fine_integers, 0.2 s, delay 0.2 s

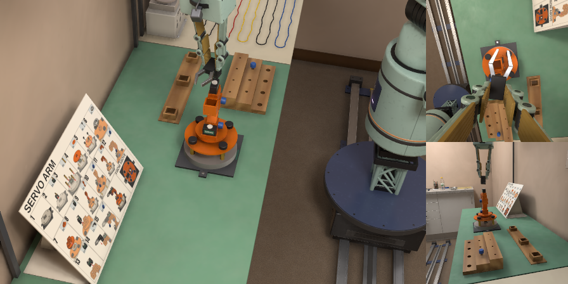R 657 496 357, -8 -11 -99, 96 -29 -5, 28. Base. Camera 426 1780 1339, 12 -70 -71, -98 -20 4
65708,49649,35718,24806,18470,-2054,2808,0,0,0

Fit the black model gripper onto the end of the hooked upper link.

65157,52738,34293,22632,21501,-565,1700,3,18,2
